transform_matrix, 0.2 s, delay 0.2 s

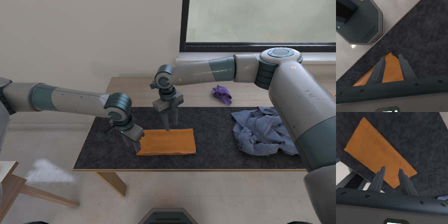R 532 -16 101, -14 -10 -99, 61 -79 -1, 42. L 431 154 80, 0 0 -100, 55 84 0, 42. Base. Head 0 49. Camera 134 1 657, 66 0 -75, 0 -100 0
right matrix: 0.781 0.609 -0.138 0.532 0.601 -0.793 -0.099 -0.016 -0.170 -0.006 -0.985 0.101; gripper: 0.042
left matrix: -0.837 0.548 -0.004 0.431 0.548 0.837 -0.002 0.154 0.002 -0.004 -1.000 0.080; gripper: 0.042
base: 0.000 0.000 0.000
head: 0.000 0.851

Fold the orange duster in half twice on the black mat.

right matrix: 0.918 0.323 -0.232 0.550 0.310 -0.946 -0.089 0.060 -0.248 0.010 -0.969 0.090
left matrix: -0.957 0.290 -0.004 0.433 0.290 0.957 -0.018 0.149 -0.001 -0.019 -1.000 0.070
